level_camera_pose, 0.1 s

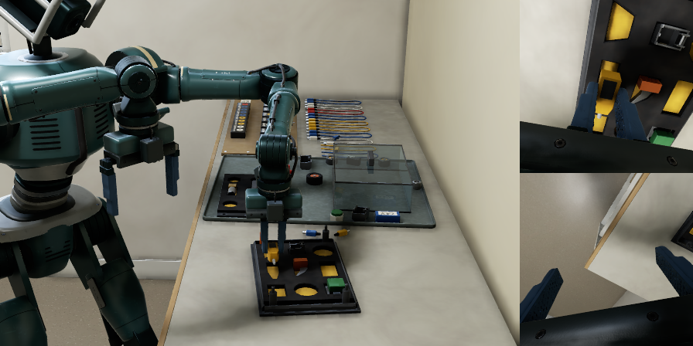R -197 503 1154, 0 100 0, 73 0 68, 110. L 28 701 1360, -1 100 -1, 100 1 7, 21. Base. Camera 772, 0 37 93, 100 0 0
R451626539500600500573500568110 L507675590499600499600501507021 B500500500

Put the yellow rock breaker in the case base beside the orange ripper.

L507680590500600500600500507000
